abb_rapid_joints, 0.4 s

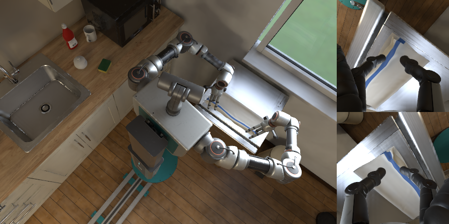R joints 85 63 -100 86 -91 75 47, 543 -426 107, 0 0 -100, -92 40 0, 26, tips 0 -23 145, 23 103 129, 0 21 147, -23 103 129. L joints 87 8 -104 83 -91 76 111, 491 -34 106, -1 0 -100, 81 59 0, 27, tips 0 23 145, 23 -96 135, 0 -21 147, -23 -98 133. Torso joints 784. Base. Camera -297 -183 1454, 33 19 -93, 70 -71 10
T_ROB_R: MoveAbsJ [84.6,63.5,-100.4,85.9,-91.2,74.6,46.5], vmax, fine, tool0;
T_ROB_R: g_MoveTo 26.2;
T_ROB_R: Set_thumb [0.0,-23.0,144.8];
T_ROB_R: Set_index [23.0,102.5,128.8];
T_ROB_R: Set_middle [0.0,20.9,146.9];
T_ROB_R: Set_ring [-23.0,102.5,128.8];
T_ROB_L: MoveAbsJ [86.7,8.1,-103.9,82.6,-91.1,75.5,111.3], vmax, fine, tool0;
T_ROB_L: g_MoveTo 26.6;
T_ROB_L: Set_thumb [0.0,22.9,144.8];
T_ROB_L: Set_index [23.0,-96.2,134.7];
T_ROB_L: Set_middle [0.0,-21.4,146.7];
T_ROB_L: Set_ring [-23.0,-97.9,133.3];
Set_torso [784.2];
Set_base [0.0,0.0,0.0];

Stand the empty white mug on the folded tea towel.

T_ROB_R: g_MoveTo 26.8;
T_ROB_R: Set_thumb [0.0,-23.4,145.0];
T_ROB_R: Set_index [23.0,101.9,129.4];
T_ROB_R: Set_middle [0.0,21.5,147.0];
T_ROB_R: Set_ring [-23.0,101.9,129.4];
T_ROB_L: g_MoveTo 117.4;
T_ROB_L: Set_thumb [0.0,70.2,147.0];
T_ROB_L: Set_index [23.0,-79.3,144.3];
T_ROB_L: Set_middle [0.0,-70.2,147.7];
T_ROB_L: Set_ring [-23.0,-79.1,144.7];
Set_base [-0.1,0.0,0.0];
